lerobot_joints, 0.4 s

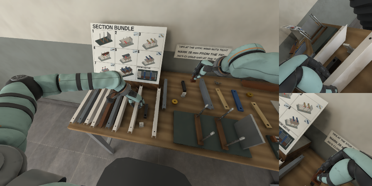R joints 84 70 -75 115 77 -62 91, 533 -151 199, 4 25 -97, 99 9 7, 0, tips 12 33 105, 18 45 106, 3 46 105. L joints 62 58 -71 105 112 -52 -27, 427 101 38, 1 -4 -100, -1 100 -4, 16, tips 13 -20 105, 17 -48 104, 4 -50 105. Torso joints 268. Base. Head 12 46. Camera 124 16 549, 61 14 -78, 20 -98 -2
{"right_j1.pos": 84.3, "right_j2.pos": 70.3, "right_j3.pos": -74.9, "right_j4.pos": 114.5, "right_j5.pos": 77.4, "right_j6.pos": -61.8, "right_j7.pos": 91.0, "right_grip.pos": 0, "right_thumb_x.pos": 12.4, "right_thumb_y.pos": 32.7, "right_thumb_z.pos": 104.7, "right_index_x.pos": 18.4, "right_index_y.pos": 44.6, "right_index_z.pos": 105.7, "right_middle_x.pos": 3.1, "right_middle_y.pos": 46.1, "right_middle_z.pos": 104.7, "left_j1.pos": 62.2, "left_j2.pos": 57.6, "left_j3.pos": -70.8, "left_j4.pos": 105.4, "left_j5.pos": 111.7, "left_j6.pos": -52.0, "left_j7.pos": -27.1, "left_grip.pos": 20, "left_thumb_x.pos": 12.9, "left_thumb_y.pos": -20.4, "left_thumb_z.pos": 105.4, "left_index_x.pos": 17.4, "left_index_y.pos": -48.5, "left_index_z.pos": 104.1, "left_middle_x.pos": 3.9, "left_middle_y.pos": -50.3, "left_middle_z.pos": 104.5, "t1.pos": 267.8, "forward.pos": 0.0, "left.pos": 0.0, "turn_left.pos": 0.0, "pan.pos": 11.5, "tilt.pos": 45.9}

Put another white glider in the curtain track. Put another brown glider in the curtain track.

{"right_j1.pos": 84.3, "right_j2.pos": 70.3, "right_j3.pos": -74.8, "right_j4.pos": 114.5, "right_j5.pos": 77.6, "right_j6.pos": -61.8, "right_j7.pos": 90.8, "right_grip.pos": 1, "right_thumb_x.pos": 14.9, "right_thumb_y.pos": 43.6, "right_thumb_z.pos": 100.9, "right_index_x.pos": 17.1, "right_index_y.pos": 36.2, "right_index_z.pos": 103.0, "right_middle_x.pos": 3.3, "right_middle_y.pos": 43.5, "right_middle_z.pos": 103.4, "left_j1.pos": 62.1, "left_j2.pos": 57.6, "left_j3.pos": -70.9, "left_j4.pos": 105.4, "left_j5.pos": 111.7, "left_j6.pos": -52.0, "left_j7.pos": -27.2, "left_grip.pos": 36, "left_thumb_x.pos": 13.9, "left_thumb_y.pos": -13.0, "left_thumb_z.pos": 105.3, "left_index_x.pos": 17.4, "left_index_y.pos": -55.7, "left_index_z.pos": 104.7, "left_middle_x.pos": 3.8, "left_middle_y.pos": -58.0, "left_middle_z.pos": 105.5, "t1.pos": 267.7, "forward.pos": -0.2, "left.pos": 0.1, "turn_left.pos": 0.0, "pan.pos": 11.7, "tilt.pos": 45.8}
